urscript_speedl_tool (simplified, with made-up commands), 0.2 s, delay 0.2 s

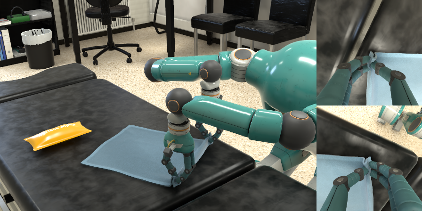R 147 650 1190, 0 100 -1, 88 0 -48, 0, tips 0 -9 145, 12 7 146, -12 7 146. L 30 653 969, -3 100 0, -87 -3 49, 0, tips 0 11 146, 12 -5 147, -12 -4 147. Camera 693, -2 40 91, 100 4 0

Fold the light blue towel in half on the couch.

right: speedl(in_tool([0.001, 0.060, -0.172, 0.00, -0.01, -0.08]), a=5)
right: rq_move(254)
right: set_thumb([0.000, 0.000, 0.000])
right: set_index([0.000, 0.000, 0.000])
right: set_middle([0.000, 0.000, 0.000])
left: speedl(in_tool([-0.001, -0.062, -0.181, -0.18, 0.13, -0.08]), a=5)
left: rq_move(255)
left: set_thumb([0.000, 0.000, 0.000])
left: set_index([0.000, 0.000, 0.000])
left: set_middle([0.000, 0.000, 0.000])
